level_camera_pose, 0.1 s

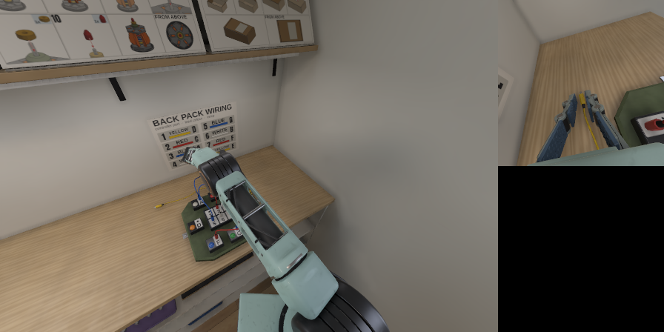R -71 643 671, 64 67 36, 50 0 -87, 21. Head 2 42. Camera 683, 0 67 74, 100 0 0
R482661418564567536550500413021 E500500

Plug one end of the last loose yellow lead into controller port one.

R482663418570560540550500413021 E500499
